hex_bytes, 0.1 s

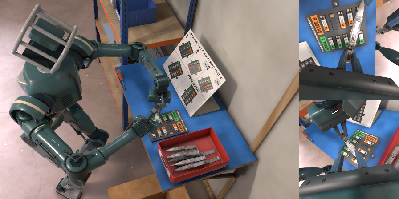R 86 1245 843, 32 66 68, 90 0 -43, 36. L 120 1282 952, 0 100 1, -100 0 8, 15. Base. Camera 1378, 5 79 62, 100 -6 0

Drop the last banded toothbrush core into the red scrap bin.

803800808800800800ACB8277E77F07FB7FE8D0FED800800800
